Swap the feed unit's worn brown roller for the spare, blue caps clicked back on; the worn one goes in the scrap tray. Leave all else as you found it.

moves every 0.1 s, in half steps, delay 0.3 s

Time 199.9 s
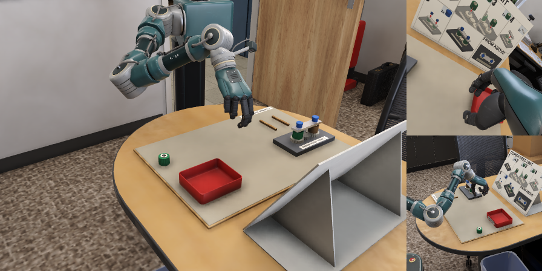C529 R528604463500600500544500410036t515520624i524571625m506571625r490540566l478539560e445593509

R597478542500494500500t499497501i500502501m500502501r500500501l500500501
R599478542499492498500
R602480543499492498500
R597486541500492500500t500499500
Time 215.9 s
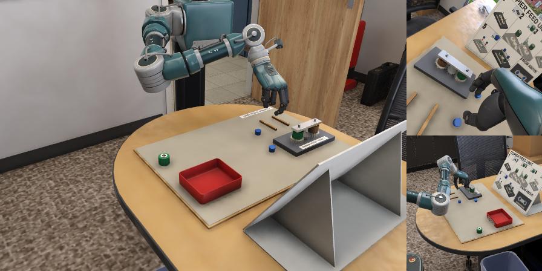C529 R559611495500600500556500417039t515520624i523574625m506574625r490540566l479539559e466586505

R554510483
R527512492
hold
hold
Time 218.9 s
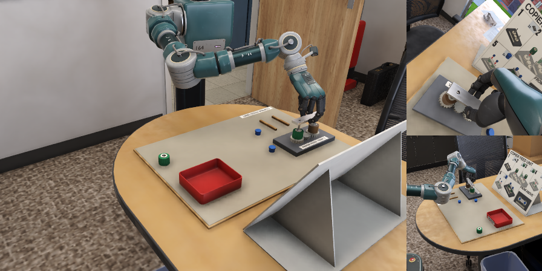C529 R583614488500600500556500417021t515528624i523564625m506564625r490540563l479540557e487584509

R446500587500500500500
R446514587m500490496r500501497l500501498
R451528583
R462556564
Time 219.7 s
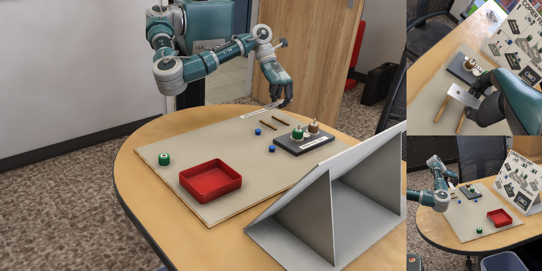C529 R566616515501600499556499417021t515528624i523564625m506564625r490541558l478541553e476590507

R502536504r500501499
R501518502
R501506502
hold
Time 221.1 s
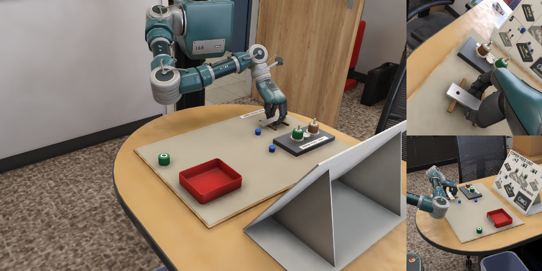C529 R564633518500600500556500417025t515526624i523566625m507566625r490542556l478542551e473599510

R501500502l500499504
Rr500500504
Rr500500502l501500502
R501486502r500500502
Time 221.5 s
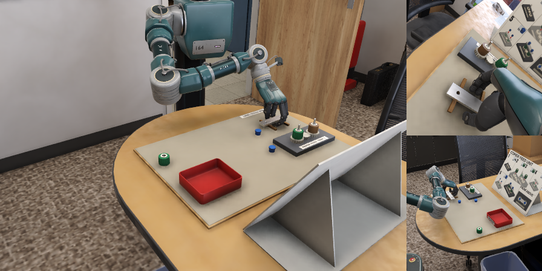C529 R564633518500600500556500417044t515517624i523575625m507576625r490541560l479539554e473599510

R501462502r500500502l500500502
R506432499r500500502l500500502
R511410495e522448485
R526408479
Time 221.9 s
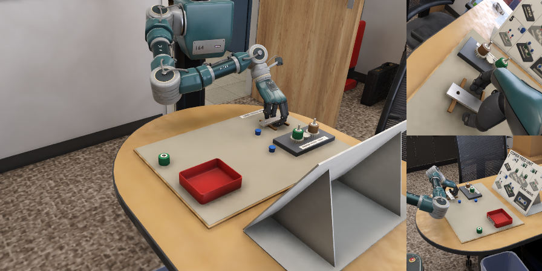C529 R564632518500600500556500417045t515516624i523577625m507577625r490541564l479539557e473599510

R548428455
R565456436
R573480426
R571494425
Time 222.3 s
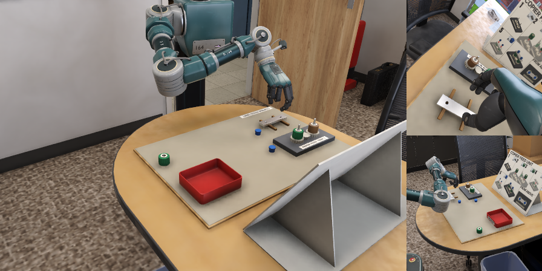C529 R565618517501600500556500417045t515516624i523577625m507577625r490541566l479539559e477590507

R568500428
R557502442
R539510462e528490509
R522514481
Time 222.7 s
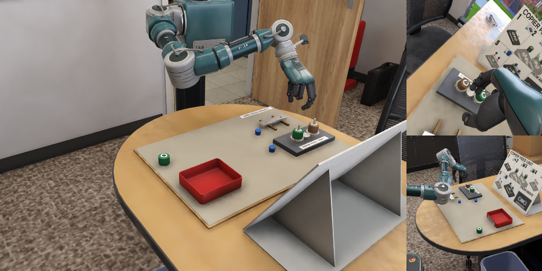C529 R579610503500600501556501417045t515516624i523577625m507577625r490541566l479539559e487584509

hold
hold
hold
R503516501
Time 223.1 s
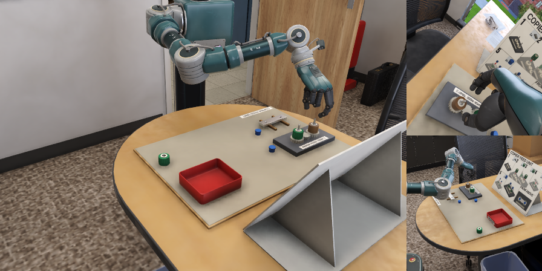C529 R589611492500600501556501417045t515516624i523577625m507577625r490541566l479539559e494581510

R504534500
R504550500
R504552503
R504544503
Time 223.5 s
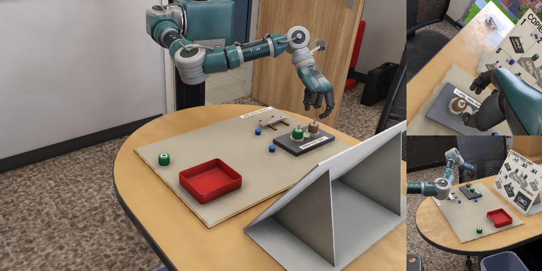C529 R590613492500600500556500417045t515516624i523577625m507577625r490541566l479539559e494582511

R504530503
R501514502
hold
hold
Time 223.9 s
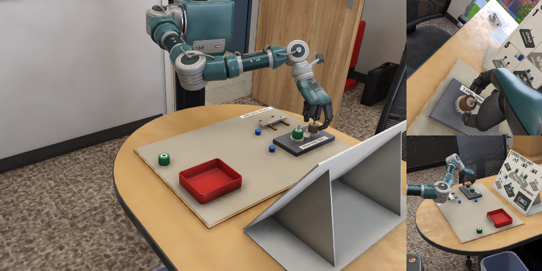C529 R590623492500600500556500417045t515516624i523577625m507577625r490541566l479539559e494588512

hold
R499498503t500505500i500495500m500495500
R499496503
Rt500505500i500495500m500495500
Rt500504500i500495500m500495500
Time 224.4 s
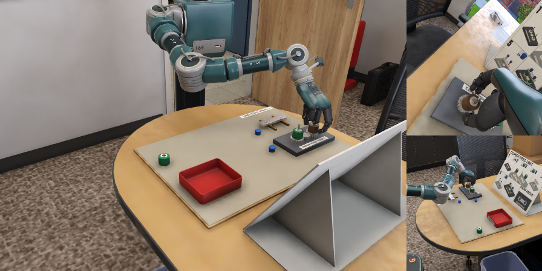C529 R591625492500600500556500417045t515516624i523577625m507577625r490541566l479539559e494589512

Rt500504500i500495500m500495500
Rt500504500i500495500m500495500
Rt500504500i500495500m500495500
Rt500499500i500495500m500495500
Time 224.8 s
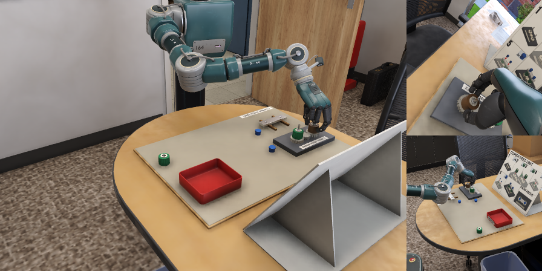C529 R590625492500600500556500417033t515522624i523570625m507570625r490541566l479539559e493589512

Rt500501500i500499500m500499500
R499496503t500509498i500498499m499497498r500500499l500500499
R499480503t501516496i499496498m499494497r500500497l501500497
R499458503t501519495i499493498m499492497
R500438504t501517496i499492498m500492497r500500497e505458491
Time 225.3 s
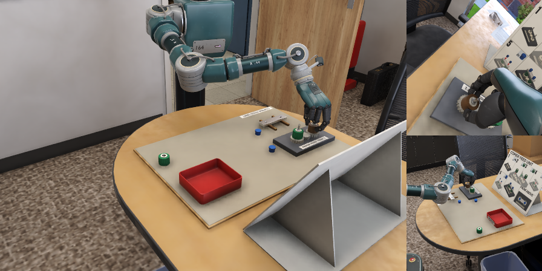C529 R591624492500600500556500417028t515523625i524565626m507566626r490541566l479539559e493589512

R496432500m500491497r500500497l501500497e498440486
R472442482i499491498e475446479
R445460464r500500497
R424478447500498500500r499500497l500500498
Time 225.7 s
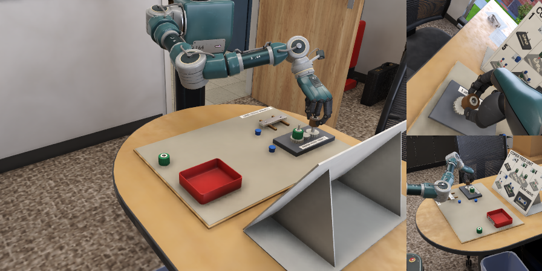C529 R590617492500600500556500417025t515526624i524566625m506567625r490541563l479539557e494584511

R415490443
R412498440r500501497l500501498
R412498440
R413498437
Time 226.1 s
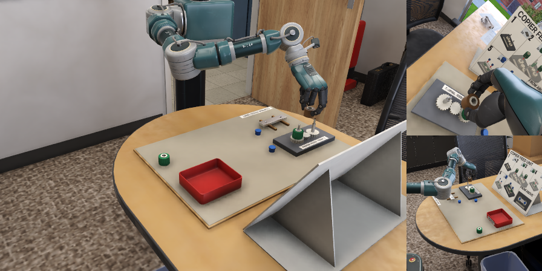C529 R583608487500600500556500417025t515526624i524565625m506566625r491540560l480539554e485577507

R414500435
R415500436r499501499l500501499
R416498440
R417496442
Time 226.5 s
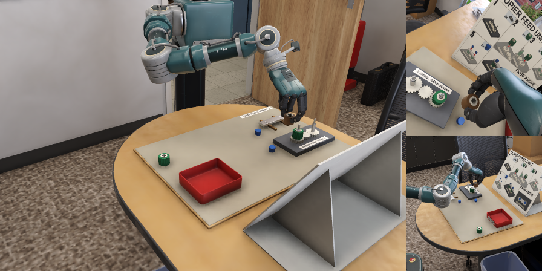C529 R565608474500600500556500417025t515526624i524565625m506566625r490541557l479540552e468579504

R417498442
R416498438
R413498437
R413498437
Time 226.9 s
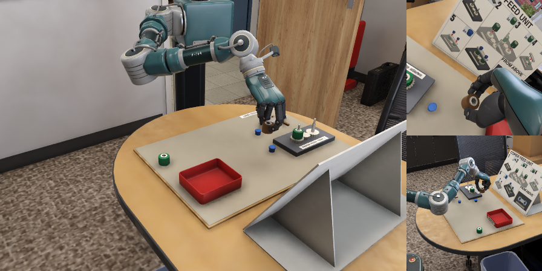C529 R547608460500600500557500418025t515526624i524565625m506566625r490542557l479541551e454580504

R411500438e455490508
R416502438
R421506440
R432526450
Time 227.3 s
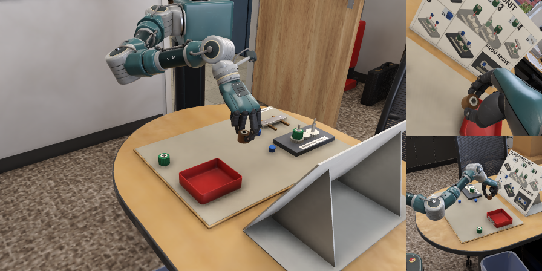C529 R526608445500600500557500418025t515526624i524565625m506566625r490542556l479541551e443580506

R446544461498500501500
R470548479
R488538493
R498520501
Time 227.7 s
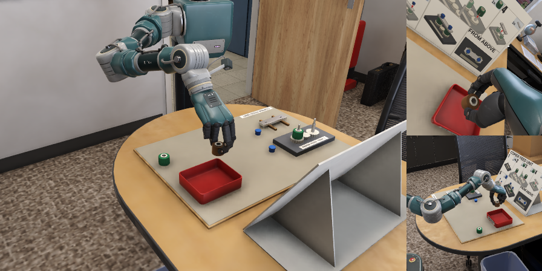C529 R510610433500600500557500418025t515526624i524565625m506566625r490542556l479541551e436580507

hold
hold
hold
hold
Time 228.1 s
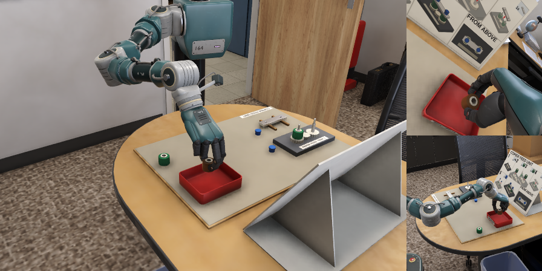C529 R505618429500600500557500418025t515526624i524565625m506566625r490542556l479541551e435583508

hold
R502496504
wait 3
R505514506
R510532511500502500500
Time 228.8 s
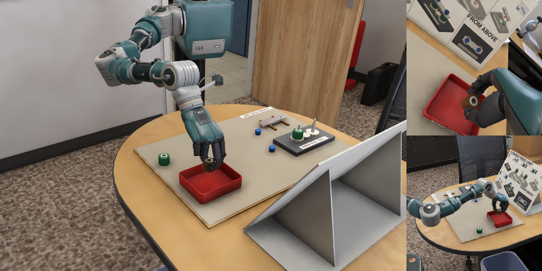C529 R505618430500600499557499418025t515526624i524565625m506566625r490542556l479541551e434583508

R509544509
R503544507
R500540504
R500530504
R501516502500500500500
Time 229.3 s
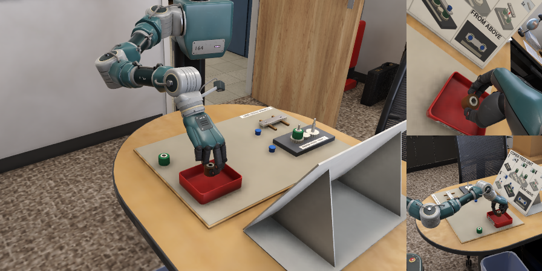C529 R507623431500600499556499417025t515526624i524565625m506566625r490542556l479541551e435586509

hold
hold
hold
hold
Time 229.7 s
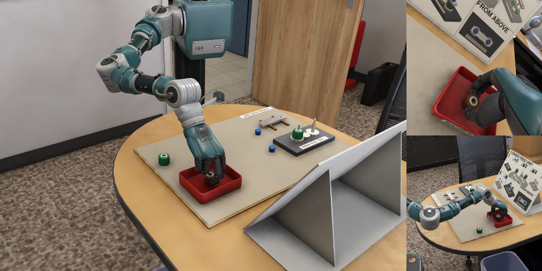C529 R506630431500600500556499417025t515526624i524565625m506566625r490542556l479541551e434589510

Rt500508498i499496499m500496499l500501500
Rt500499500i500499500m500499500l500500501
Ri500501500m500501500l500499500
Rt500499500i500502500m500502500l500499500
R502500504t500499500i500503500m500503500
Rt500498500i500503500m500503500
Rt500493500i500508500m500507500r500500502l501500502
Rt500495500r500498506l501499503
Rl501499506
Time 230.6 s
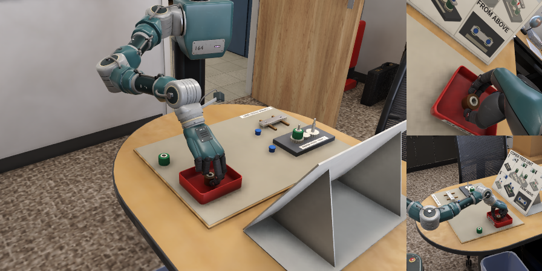C529 R506630431500600500556500417030t515523624i524568625m506569626r490542556l478540551e435589510

Rr500499503
R501498502r500500502
Rr500500502l500500502
R501486502l500500502
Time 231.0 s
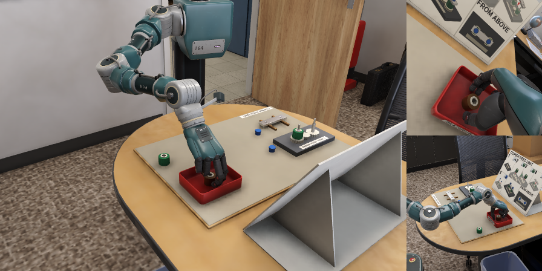C529 R507630431500600500556500417042t515518624i524575625m506575626r490540562l479539556e435589510

R501464502r500500502
R489448510r500500502
R467446524e461474507
R444460540l501500501
R426480555
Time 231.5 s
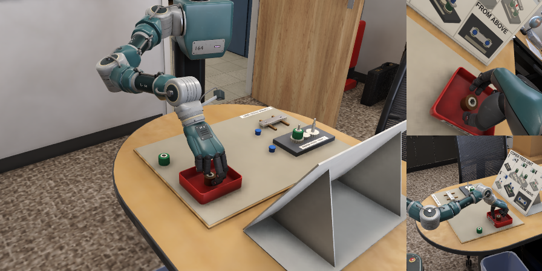C529 R507629431500600500556500417042t515518624i524575625m506575626r490540564l478539558e435588510

R419498563
R414502562
R418502561
R423500556
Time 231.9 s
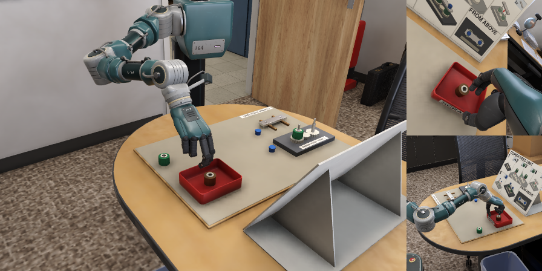C529 R498619436500600499556499417042t515518624i524575625m506575626r490540566l479539559e422584514

R438502547
R459506530
R480508518
R493504508
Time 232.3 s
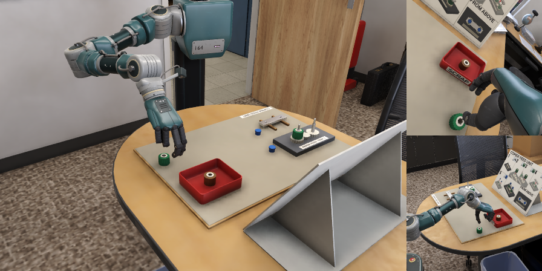C529 R479620450500600499556499417042t515518624i524575625m506575626r490540566l479539560e404582526

hold
hold
R503502501500508500500
R504506503500518500500
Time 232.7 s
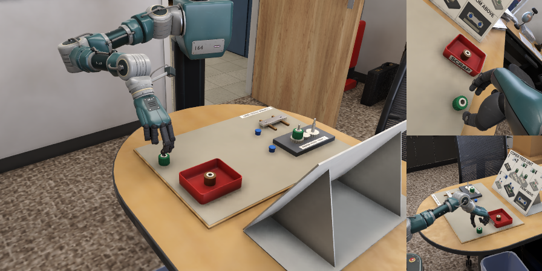C529 R473621454500600499556499417042t515518624i524575625m506575626r490540566l479539560e399581531

R506510504501526502500
R507514506501530502500
R507526506500526500500
R504538503500520500500e504508498
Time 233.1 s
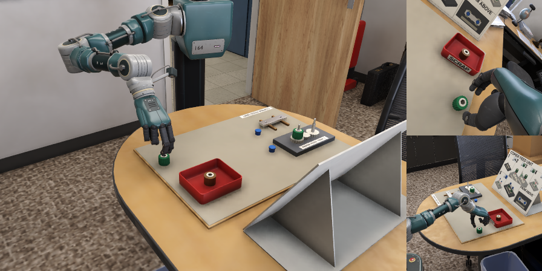C529 R473622454500600500551500414042t515518624i524575625m506575626r490540566l479539560e399581531

R501542502
R501536502500504500500
R500522504
hold
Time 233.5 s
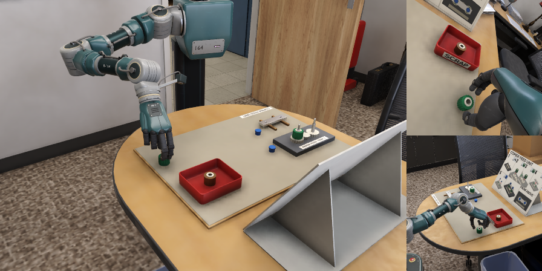C529 R474627455500600500534500406042t515518624i524575625m506575626r490540566l479539560e401583530

R501498502
hold
hold
hold
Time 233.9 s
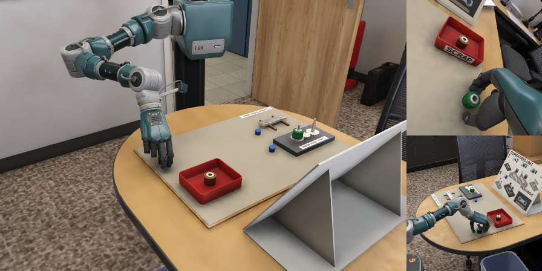C529 R474633455500600501533500405042t515518624i524575625m506575626r490540566l479539560e401585530

R503498501t500505500i500495500m500494500
R505498502
Rt500505500i500495500m500494500
Rt500504500i500494500m500494500
R501498502t500504500i500495500m500494500
Rt500504500i500494500m500494500
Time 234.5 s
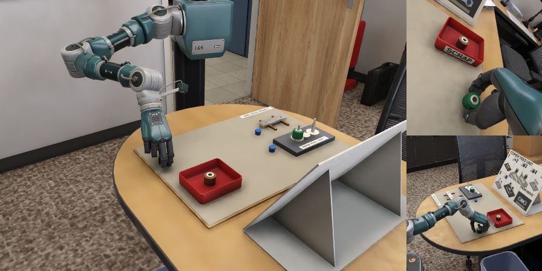C529 R474632455500600500533500405034t515522624i524571625m506570626r490540566l479539560e401585530

Rt500499500i500497500m500500499
Rt500507498i499497499m500496498l500500499
Rt501515496i498494498m500493497r500500497l500500497
R501494502t501518495m500492497
